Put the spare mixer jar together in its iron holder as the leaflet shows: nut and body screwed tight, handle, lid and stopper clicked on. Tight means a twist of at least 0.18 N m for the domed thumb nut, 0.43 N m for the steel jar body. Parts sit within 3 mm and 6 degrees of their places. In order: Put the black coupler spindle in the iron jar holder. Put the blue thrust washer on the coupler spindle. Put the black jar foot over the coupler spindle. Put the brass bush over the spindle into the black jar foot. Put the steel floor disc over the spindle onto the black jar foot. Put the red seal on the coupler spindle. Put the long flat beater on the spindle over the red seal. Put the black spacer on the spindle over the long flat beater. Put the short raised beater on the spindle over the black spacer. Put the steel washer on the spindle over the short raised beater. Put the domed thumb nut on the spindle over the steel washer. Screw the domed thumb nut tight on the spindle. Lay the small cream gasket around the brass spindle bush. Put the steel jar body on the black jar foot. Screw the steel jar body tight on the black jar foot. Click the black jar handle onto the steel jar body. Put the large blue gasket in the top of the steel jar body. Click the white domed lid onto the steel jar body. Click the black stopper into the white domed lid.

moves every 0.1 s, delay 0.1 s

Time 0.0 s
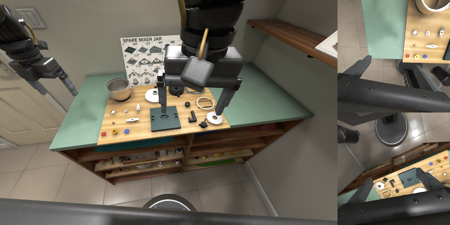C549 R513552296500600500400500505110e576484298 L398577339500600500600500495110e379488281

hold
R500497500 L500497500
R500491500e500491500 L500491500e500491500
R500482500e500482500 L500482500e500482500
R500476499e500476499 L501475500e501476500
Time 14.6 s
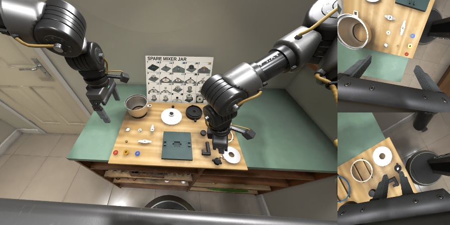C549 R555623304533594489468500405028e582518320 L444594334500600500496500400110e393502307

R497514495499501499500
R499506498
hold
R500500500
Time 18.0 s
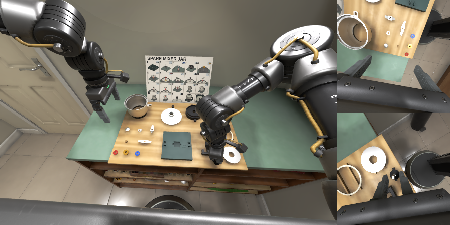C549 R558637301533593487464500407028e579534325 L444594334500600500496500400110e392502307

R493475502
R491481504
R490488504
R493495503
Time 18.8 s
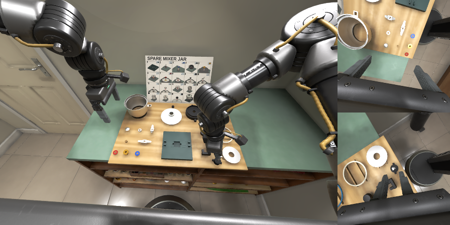C549 R554628303534593487464500407028e577525323 L444594334500600500496500400110e392502307

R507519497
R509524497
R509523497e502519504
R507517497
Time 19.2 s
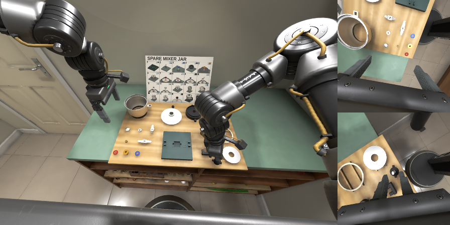C549 R556635302534593487464500407028e578531324 L444594334500600500496500400110e392502307

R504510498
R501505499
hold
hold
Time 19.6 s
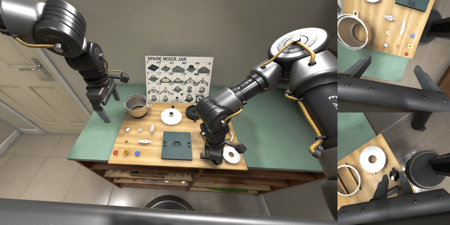C549 R558640301534593487464500407028e578536325 L444594334500600500496500400110e392502308

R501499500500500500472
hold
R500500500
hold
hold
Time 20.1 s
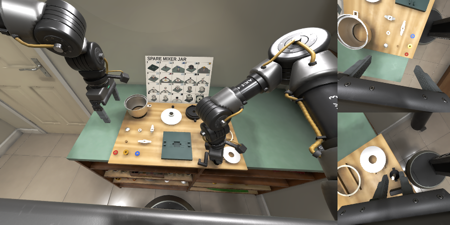C549 R558640301533593487464500407028e579536325 L444594334500600500496500400110e392502308

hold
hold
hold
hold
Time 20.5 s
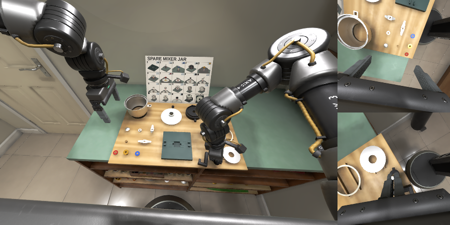C549 R558640301534593487464500407004e578536325 L444594334500600500496500400110e392502308

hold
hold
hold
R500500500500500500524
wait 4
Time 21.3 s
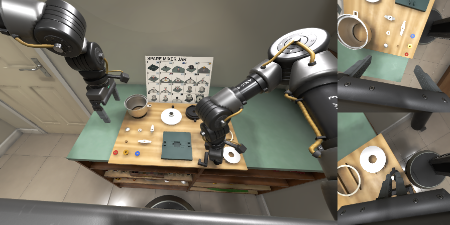C549 R558640301534593487464500407018e578536325 L444594334500600500496500400110e392502308

hold
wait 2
R500491499
R500482500
R497475501
